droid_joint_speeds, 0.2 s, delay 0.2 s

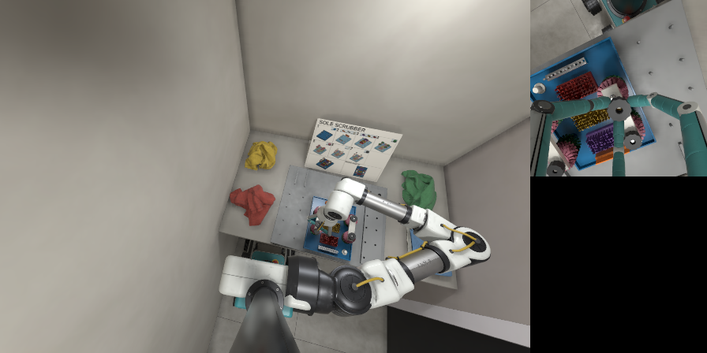R joints 78 68 -89 140 -102 87 -137, 271 -205 942, 0 0 -100, 87 49 0, 24, tips 0 -18 198, 17 10 199, -16 9 199. Torso joints 411. Base. Camera 43 0 1912, 40 7 -92, 16 -99 -1

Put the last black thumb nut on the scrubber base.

[-0.02, 0.00, -0.02, 0.01, -0.05, -0.01, -0.08, 0.95, 0.000, 0.000, 0.000, -0.004, 0.003, -0.005, 0.000, 0.000, 0.000, 0.000, 0.000, 0.000, 0.00]
